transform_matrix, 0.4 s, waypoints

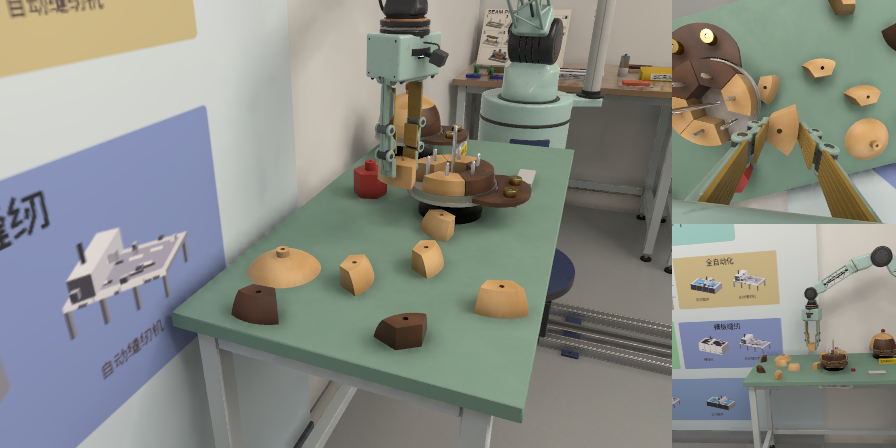R 874 -407 154, 2 -1 -100, 77 -64 2, 52. Base. Camera 1923 -397 512, -90 -12 -43, -12 99 -2
matrix: 0.641 0.767 0.021 0.874 0.767 -0.641 -0.012 -0.407 0.005 0.024 -1.000 0.154; gripper: 0.052
base: 0.000 0.000 0.000

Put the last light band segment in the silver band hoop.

matrix: 0.914 0.407 0.002 0.810 0.407 -0.914 0.003 -0.369 0.003 -0.002 -1.000 0.192; gripper: 0.043
